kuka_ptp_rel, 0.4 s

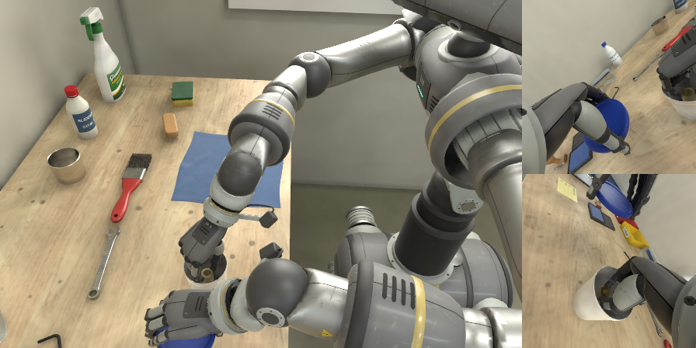R joints 100 -22 -94 51 -111 50 -150, 600 330 64, 3 3 -100, 64 77 4, 9, tips 12 24 104, 13 53 105, 5 38 52, -8 35 48, -18 35 43. L joints -31 92 47 102 82 -44 14, 599 462 145, 18 -4 -98, -98 5 -18, 77, tips 12 6 104, 17 -83 106, 3 -83 106, -11 -83 103, -24 -79 90. Torso joints 216. Camera 483 703 696, 4 -71 -70, -100 -6 1

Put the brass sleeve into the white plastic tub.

R: PTP_REL {A1 0.02, A2 0.04, A3 -0.01, A4 0.08, A5 -0.02, A6 0.01, A7 0.05}
R: GRIP(11.4)
R: SET_thumb({thumb_x 0.1, thumb_y -6.3, thumb_z 1.3})
R: SET_index({index_x -0.7, index_y 6.4, index_z 1.4})
L: PTP_REL {A1 -0.33, A2 0.54, A3 -0.48, A4 -3.48, A5 12.63, A6 1.39, A7 -6.45}
L: GRIP(61.1)
